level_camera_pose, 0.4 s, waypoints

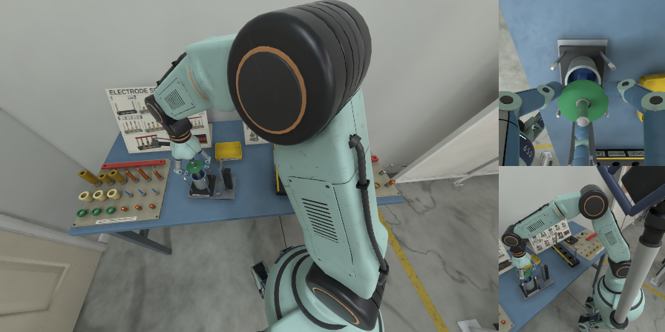R -201 493 353, -2 100 0, 54 1 84, 53, tips 0 -33 146, 30 18 146, -30 17 146. Base. Head -24 54. Camera 1520, 0 81 58, 100 0 0
R450623338498600500554501584053t500500500i500500500m500500500 B500500500 E500500

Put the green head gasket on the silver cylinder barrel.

R450625338498600500554501584038t500506498i491495497m510495497
